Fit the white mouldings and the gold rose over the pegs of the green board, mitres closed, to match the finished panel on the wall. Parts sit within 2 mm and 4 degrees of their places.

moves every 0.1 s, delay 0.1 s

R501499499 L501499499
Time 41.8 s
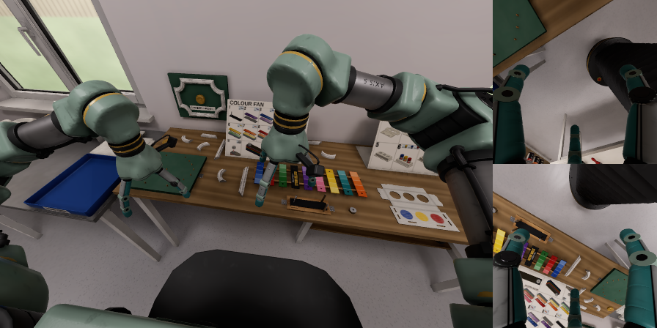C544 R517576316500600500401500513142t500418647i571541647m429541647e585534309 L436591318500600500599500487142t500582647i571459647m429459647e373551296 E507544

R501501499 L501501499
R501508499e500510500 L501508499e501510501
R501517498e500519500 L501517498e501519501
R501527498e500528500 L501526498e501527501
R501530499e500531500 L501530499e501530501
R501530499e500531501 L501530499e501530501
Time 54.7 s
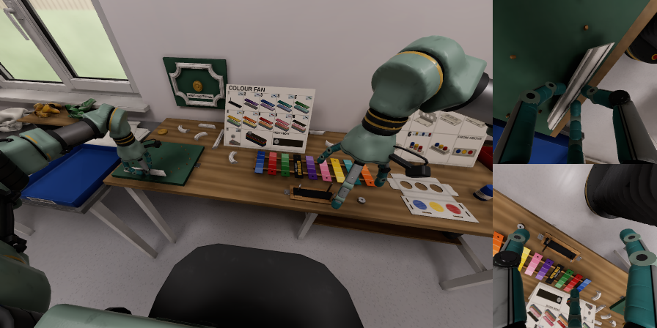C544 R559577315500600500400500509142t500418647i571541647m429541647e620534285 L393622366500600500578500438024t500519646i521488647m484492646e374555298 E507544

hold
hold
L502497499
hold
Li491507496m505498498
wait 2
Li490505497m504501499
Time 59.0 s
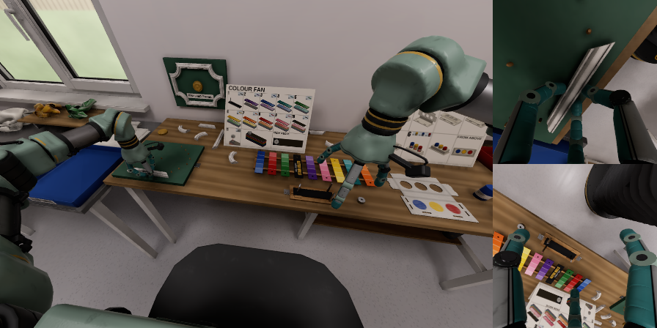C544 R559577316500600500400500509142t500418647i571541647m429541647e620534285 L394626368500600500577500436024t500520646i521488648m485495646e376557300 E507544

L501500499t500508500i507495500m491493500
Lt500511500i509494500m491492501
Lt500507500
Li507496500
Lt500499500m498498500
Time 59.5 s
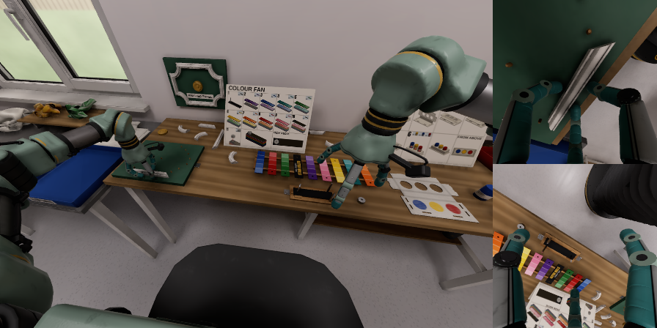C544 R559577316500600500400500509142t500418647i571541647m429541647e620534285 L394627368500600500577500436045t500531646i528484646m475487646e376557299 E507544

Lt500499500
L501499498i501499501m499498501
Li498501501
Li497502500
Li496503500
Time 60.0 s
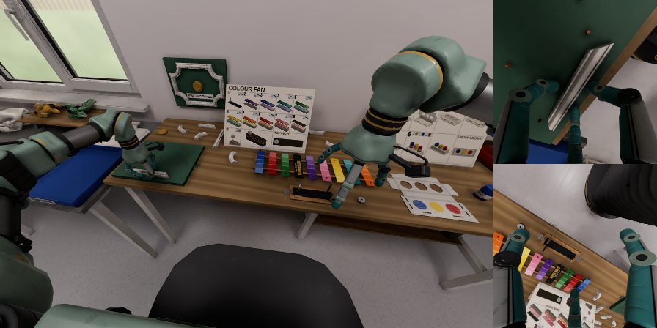C544 R559577316500600500400500509142t500418647i571541647m429541647e620534285 L394626367500600500577500436048t500530646i531482647m474485646e376557299 E507544

Lt500497500i496503499m504502499
Lt500495499i495503498m506504498
Lt500501500i499501500m499500500
L500492499
L500480499t500504501
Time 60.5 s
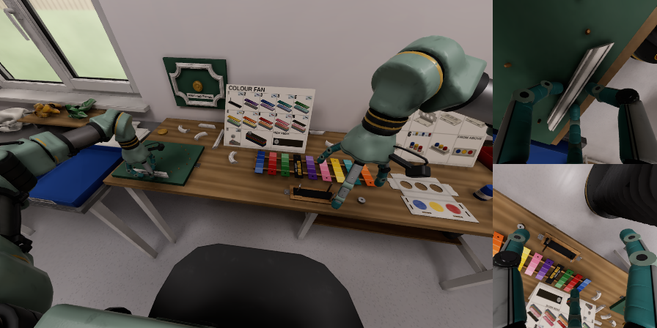C544 R559577315500600500400500509142t500418647i571541647m429541647e620534285 L394627367500600500577500436041t500528646i525485646m476487646e376557299 E507544

L500472500
L500471500
L500478499t500499500
Lt500499500
L501495499
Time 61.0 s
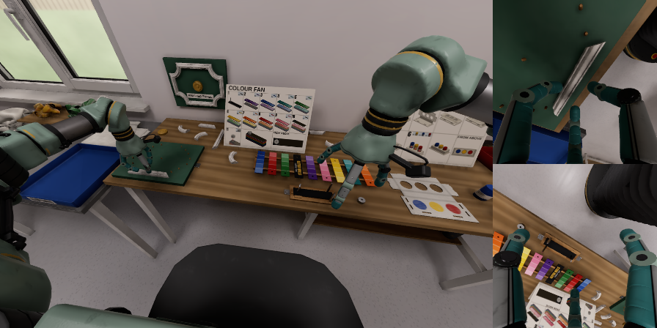C544 R559577315500600500400500509142t500418647i571541647m429541647e620534285 L394617367500600500577500436045t500531647i526485646m474485646e375553299 E507544

hold
hold
B501499502
B503497509
B505494519
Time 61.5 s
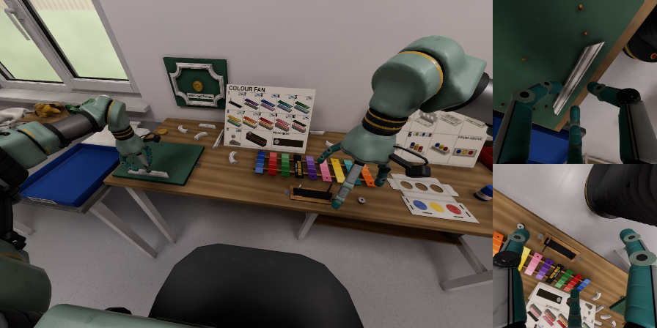C544 R559577316500600500400500509142t500418647i571541647m429541647e620534284 L394617368500600500577500436045t500530647i526485646m474485646e376553299 E507544

B508491530
B511489540
B514486550
B517484558
B519481565
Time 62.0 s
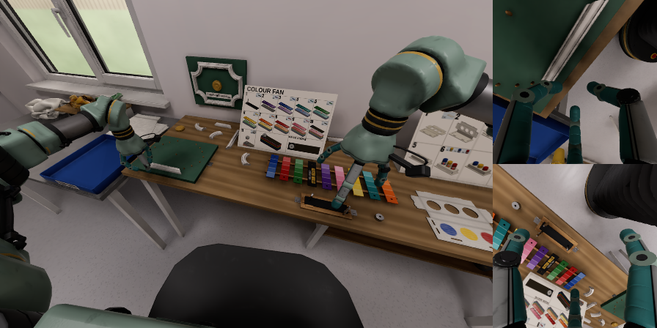C544 R559577316500600500400500509142t500418647i571541647m429541647e620534285 L394617368500600500577500436045t500530647i526485646m474485646e376553300 E507544

B521480571
B523479577
B524478580
B524477583
B524477584
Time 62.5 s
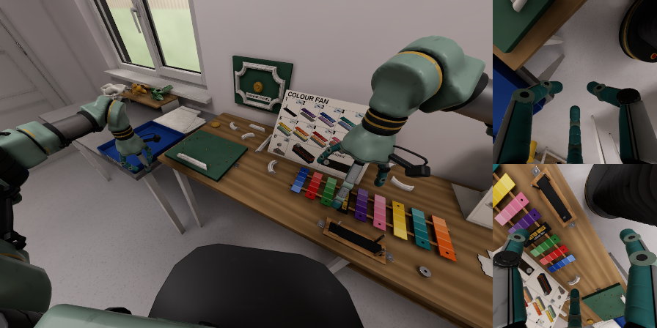C544 R559577316500600500400500509142t500418647i571541647m429541647e620534285 L394617368500600500577500436045t500530647i526485646m474485646e375553299 E507544

B525477583
B524477581
B523478578
B521479574
B520481568
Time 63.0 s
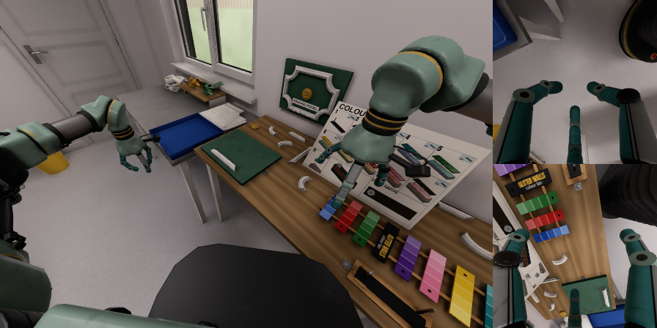C544 R559577315500600500400500509142t500418647i571541647m429541647e620534280 L394617368500600500577500436045t500530647i526485646m474485646e376553301 E507544

B518483561
B515485553
B512487544
B510490535
R500499498501500500500 B507493524
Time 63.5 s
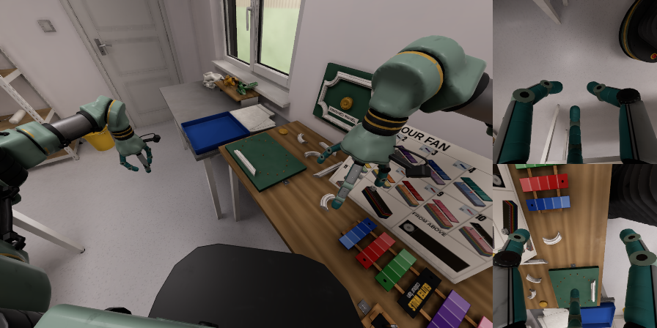C544 R559577315500600500400500509142t500418647i571541647m429541647e620534284 L394617367500600500577500436045t500530647i526485646m474485646e375553299 E507544

R500499499 B504496514
hold
hold
hold
E494500
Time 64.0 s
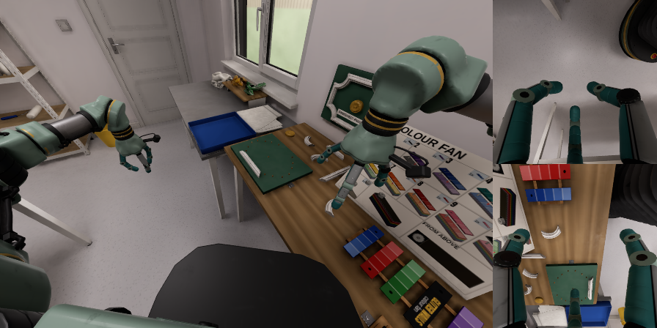C544 R559577315500600500400500509142t500418647i571541647m429541647e620534285 L394617367500600500577500436045t500530647i526485646m474485646e375553299 E507544

E472502
E439504
E405506
E381508
E372508
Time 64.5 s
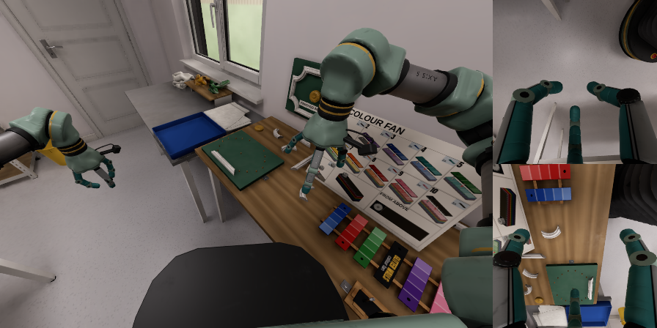C545 R535576328500600500401500483142t500418647i571541647m429541647e602534314 L362616337500600500591500458045t500530647i526485646m474485646e362552266 E492545

E380508
E404506
E439504
hold
hold
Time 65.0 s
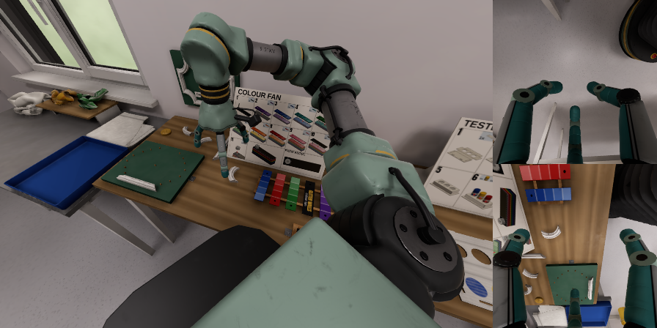C547 R480576334500600500423500436142t500418647i571541647m429541647e545533355 L326616254500600500600500509045t500530647i526485646m474485646e361552193 E462547

hold
hold
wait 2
R501506503500493500500t500504500i497498500m503498500
R500514508500485500500t500505501i494497502m506497502
R500526515500473500500t500516504i479488505m521488505
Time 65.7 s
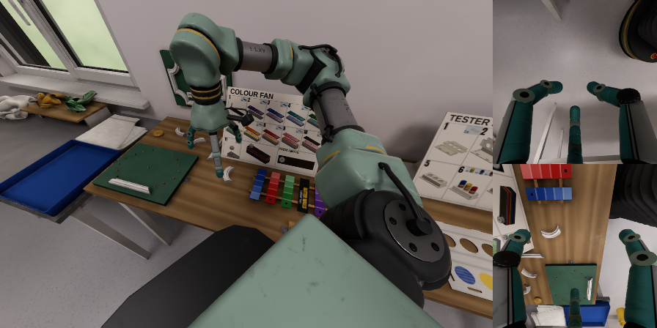C547 R477577334500600500428500431142t500421647i569540647m431540647e542534357 L326616250500600500599500512045t500530647i526485646m474485646e362552190 E461547

R500535521500465500500t500505499i496498499m504498499
R501541525500459500500t500507498i496497497m504497497
R501543526500457500500t500504498i499499497m501499497
R501543527500456501500t500507499i493496498m507496498
R500542528501456501500t500508500i491495500m509495500
